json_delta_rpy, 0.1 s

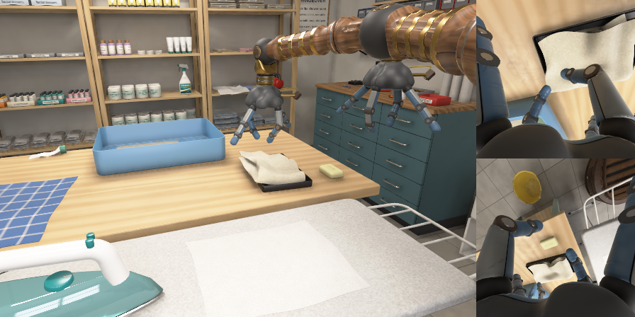R 678 -73 182, 0 0 -100, -34 94 0, 75, tips 0 -47 179, 146 0 158, 0 47 179, -146 0 158. L 923 204 107, 3 0 -100, -89 -45 -3, 36, tips 0 27 179, 142 0 161, 0 -28 178, -145 0 158. Camera -67 622 424, 89 -29 -35, -32 -95 -2

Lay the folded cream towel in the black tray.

{"left": {"position": {"x": 1.1, "y": -1.6, "z": -2.2}, "rotation": {"roll": 0.5, "pitch": -0.2, "yaw": -3.9}, "grip": 0.19}}
